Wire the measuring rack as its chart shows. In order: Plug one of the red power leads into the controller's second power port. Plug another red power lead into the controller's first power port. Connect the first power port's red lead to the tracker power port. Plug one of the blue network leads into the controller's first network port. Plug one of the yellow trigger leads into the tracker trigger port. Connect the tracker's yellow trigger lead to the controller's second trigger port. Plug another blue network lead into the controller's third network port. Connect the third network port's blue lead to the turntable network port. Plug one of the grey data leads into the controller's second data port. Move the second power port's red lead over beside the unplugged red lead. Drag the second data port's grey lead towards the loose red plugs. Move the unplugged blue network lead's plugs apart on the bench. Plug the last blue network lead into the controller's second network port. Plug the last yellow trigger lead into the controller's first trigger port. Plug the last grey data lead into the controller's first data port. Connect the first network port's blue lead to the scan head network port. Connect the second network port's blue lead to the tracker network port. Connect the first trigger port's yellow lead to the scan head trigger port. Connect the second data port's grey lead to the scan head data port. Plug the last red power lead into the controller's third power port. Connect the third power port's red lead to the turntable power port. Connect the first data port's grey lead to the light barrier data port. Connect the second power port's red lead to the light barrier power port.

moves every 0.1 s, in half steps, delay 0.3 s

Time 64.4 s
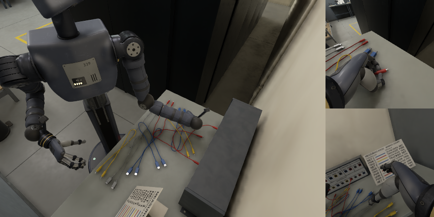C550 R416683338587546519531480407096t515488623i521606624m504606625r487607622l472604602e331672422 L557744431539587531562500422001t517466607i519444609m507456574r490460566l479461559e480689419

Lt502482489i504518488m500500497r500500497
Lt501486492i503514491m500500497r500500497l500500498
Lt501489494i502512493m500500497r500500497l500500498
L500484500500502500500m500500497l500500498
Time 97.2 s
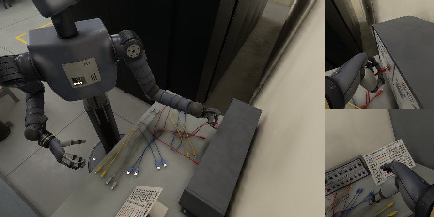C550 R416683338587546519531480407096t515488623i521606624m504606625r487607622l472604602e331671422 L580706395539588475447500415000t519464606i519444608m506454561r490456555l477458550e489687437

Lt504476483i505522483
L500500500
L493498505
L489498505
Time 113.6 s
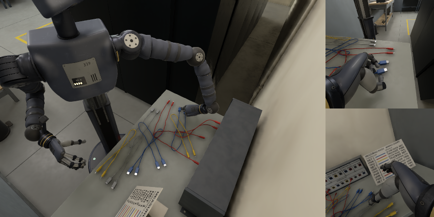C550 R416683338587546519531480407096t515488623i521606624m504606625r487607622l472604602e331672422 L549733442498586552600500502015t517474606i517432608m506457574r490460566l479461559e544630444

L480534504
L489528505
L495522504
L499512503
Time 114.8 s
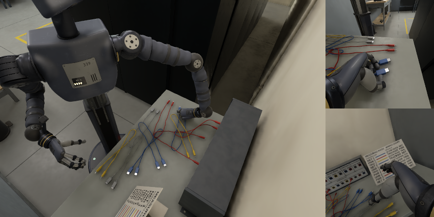C550 R416683338587546519531480407096t515488623i521606624m504606625r487607622l472604602e331672422 L544743443500586551600501499010t517471606i517435608m506457574r490460566l479461559e542636441

Lt500498500i501505500
Lt500496498i501505497r500500499
Lt501486493i502514491m500500497r500500497l500499498
Lt502477487i504522485l501500497
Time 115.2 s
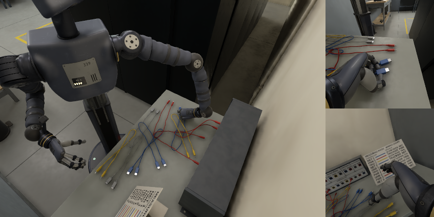C550 R416683338587546519531480407096t515488623i521606624m504606625r487607622l472604602e331672422 L544743443500586551600501499006t518469606i518439608m506457574r490460566l479461559e542636441

Lt503475485i505523483m500500497r500500497l501500497
Lm500500497r500500497l501500497
Lt503475484i505524482m500500497
Lm500500497r500500497l500500498
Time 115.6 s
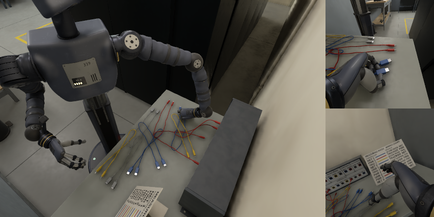C550 R416683338587546519531480407096t515488623i521606624m504606625r487607622l472604602e331672422 L544743443500586551600500499004t518468606i518440608m506457572r491460564l479461558e542636441

Lm500500497r499500497l500500498
L500496500
L500470500500502500500m500500497r500499498l500499498
L500438500500508500500
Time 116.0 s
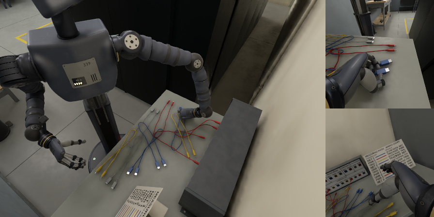C550 R416683338587546519531480407096t515488623i521606624m504606625r487607622l472604602e331672422 L544743443500586552600500499004t518467607i519440609m506456568r491460560l479461554e542636441

L502410499500522500500
L501398497501536502500i505525482m500499498r499499498l500499499
L507410495503546501500
L510434493504552500500
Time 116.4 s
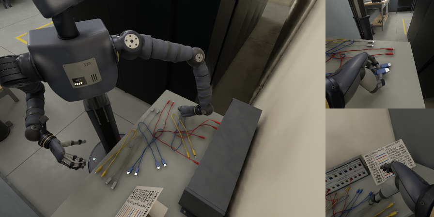C550 R417683338587546519531480407096t515488623i521606624m504606625r487607622l472604602e331672422 L544737443502586551600500496004t518467607i519440609m506456565r490459558l479460552e543630445

L513458490504554500500t503475483r500498499l500499499
L515478489504554500500
L516490491504554500500
L515498489502556499500
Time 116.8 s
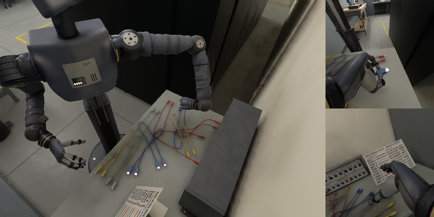C550 R416683338587546519531480407096t515488623i521606624m504606625r487607622l472604602e331672422 L546717442520585548591501459004t518467607i518440609m506455563r490459556l478459551e544619453

L517504488502556499500
L521506489504554498500
L528510488502554499500
L531514485500554500500e502500490
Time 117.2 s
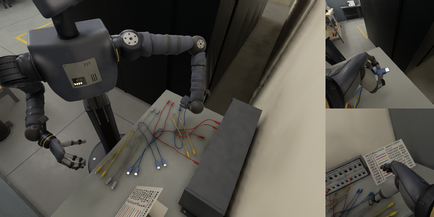C550 R416683338587546519531480407096t515488623i521606624m504606625r487607622l472604602e331672422 L551715439539585537567502426004t518467607i518440609m506455563r490457556l478458551e544619453

L537516484502554499500
L540516481502554499500
L544520481501554502500
L550524479501554502500
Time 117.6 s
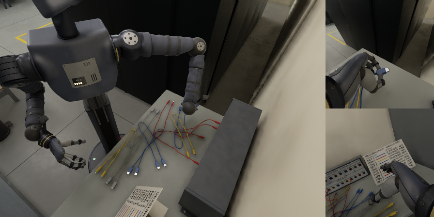C550 R416683338587546519531480407096t515488623i521606624m504606625r487607622l472604602e331672422 L557718436551584520532503405004t518467607i518440609m506455563r490457556l478458551e544620451

L554526479501554502500
L555528477501554502500
L556528478502554499500
L555526477502552499500
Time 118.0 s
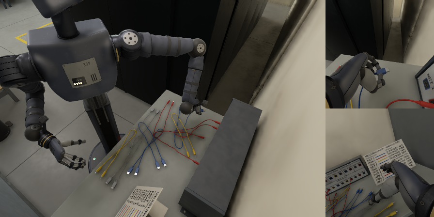C550 R416683338587546519531480407096t515488623i521606624m504606625r487607622l472604602e331672422 L568723430554584499492504400004t518467607i518440609m506455563r490457556l478458551e544621450

L551520476501536502500
L544512477498518501500
L531506485500508500500
L517502493
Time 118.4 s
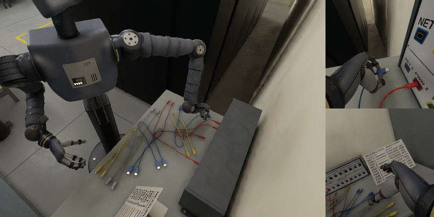C550 R416683338587546519531480407096t515488623i521606624m504606625r487607622l472604602e331672422 L580729424549585480455505411004t518467607i518440609m506455563r490457556l478458551e544623450

L506500498
hold
hold
hold
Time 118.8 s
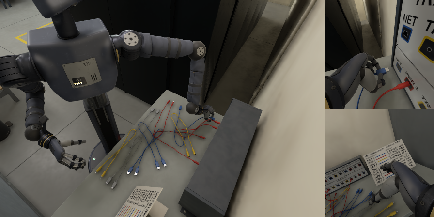C550 R416683338587546519531480407096t515488623i521606624m504606625r487607622l472604602e331672422 L585730421547585478450505414004t518467607i518440609m506455563r490457556l478458551e544623449

L500500500
hold
L502500499500502500500
L516500491498504501500
L530500483498506501500
L529498481498506501500
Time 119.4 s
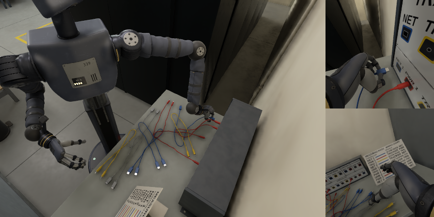C550 R416683338587546519531480407096t515488623i521606624m504606625r487607622l472604602e331672422 L585730421547585478450505414004t518467607i518440609m506455563r490457556l478458551e544624448

L522498484
L515498489e503498488
L512500493
L512500493
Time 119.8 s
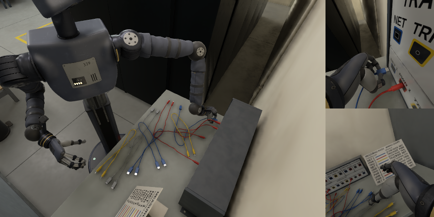C550 R416683338587546519531480407096t515488623i521606624m504606625r487607622l472604602e331672422 L590730418546585475447504415004t518467607i518440609m506455563r490457556l478458551e544624448

L512500493
hold
hold
L505500496
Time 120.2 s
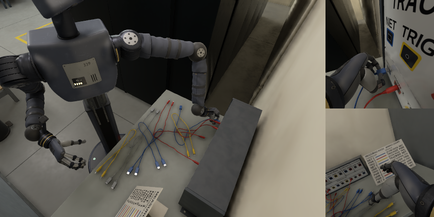C550 R416683338587546519531480407096t515488623i521606624m504606625r487607622l472604602e331672422 L593730417546585475446504416004t518467607i518440609m506455563r490457556l478458551e545624445

hold
Lt503475483i506525480
hold
L507498491
L509498485
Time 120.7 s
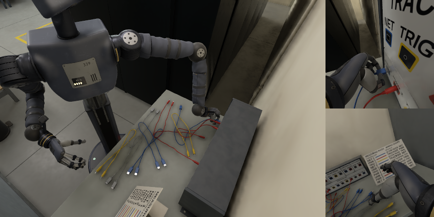C550 R416683338587546519531480407096t515488623i521606624m504606625r487607622l472604602e331672422 L593730416546585475447504416004t518467607i518440609m506455563r490457556l478458551e545624445

L508500483
L509498481
L511498480
L514498477
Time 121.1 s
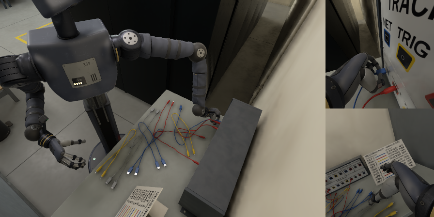C550 R416683338587546519531480407096t515488623i521606624m504606625r487607622l472604602e331672422 L594730416546585475447504415004t518467607i518440609m506455563r490457556l478458551e545624445

L516500476
L515500474
hold
hold
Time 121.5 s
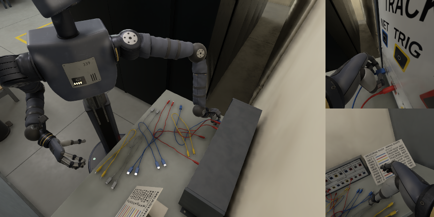C550 R416683339587546519531480407096t515488623i521606624m504606625r487607622l472604602e331672422 L594730415546585476447504415004t516467607i518440609m506455563r490457556l478458551e545624444

hold
L501500493t502487493i503515492
L495500504500500500500t501500500i500501500
L493500505t500501500i500499500
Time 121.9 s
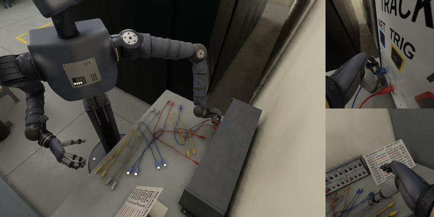C550 R416683339587546519531480407096t515488623i521606624m504606625r487607622l472604602e331672422 L595730414546585476447504415004t516467607i518439609m506455563r490457556l478458551e545625443

Lt500503501i500497500
L497498503t499504500i499496500
Lt499507501i499492499m500501503r500501502l500501501
L500500504t500505500i499494498m500500506r500503503l501503503
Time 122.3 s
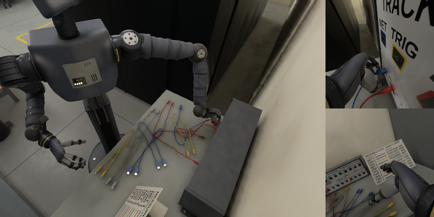C550 R416683338587546519531480407096t515488623i521606624m504606625r487607622l472604602e331672422 L595730414546585475447504415005t517467607i518439610m506455563r490457556l478458551e545624444

R502500499 Lt501503499i500497498m500500506r500502506l500501504
L496496502m500500506r500501504l500501503
L483472507500496500500i500501500m500501505l501501506
R498500501 L468450516500490500500t500497500i500503500m500500505r500500505l501501505
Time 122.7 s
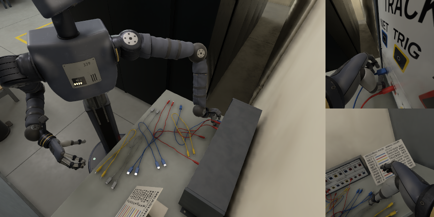C550 R416683338587546519531480407096t515488623i521606624m504606625r487607622l472604602e331672422 L594729415546585475447504415014t516473607i517432609m506456565r490458557l478459551e545624444

L451452523496474502500t501495499i501504499m500500502r500500504l501500503
L438468528494456502500t500498500i500502500m500500501r500500504l500500502
L435476530494444502500t501496498i501505498m500500499r500500501l500499500
L434478528496442502500t500501500i500500501m500500501r500500501l500500501
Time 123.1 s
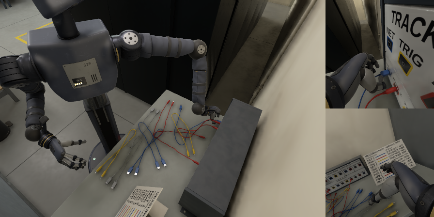C550 R417683338587546519531480407096t515488623i521606624m504606625r487607622l472604602e331672422 L591724417547585477450504413015t517474606i517432608m506457573r490460562l479461558e545621449

L434480528496442502500t500498499i501504498m500500499r500500499l500500499
L434480528496442500500t500502501i500498501m500500501r500500501l500501500
L433482522496442500500r500500501
L434486513496442500500t500502501r500500501
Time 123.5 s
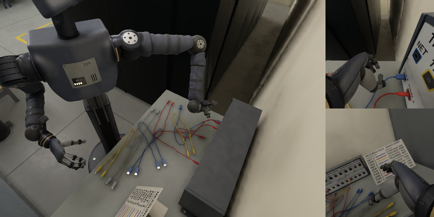C550 R416683338587546519531480407096t515488623i521606624m504606625r487607622l472604602e331672422 L577718424552585492485500401008t518470605i518436607m506456573r490460566l479461559e544619453

L436492499497440499500e506500478
L438496487500440500500
L437500475502442499500l501499500
L436504466502442499500
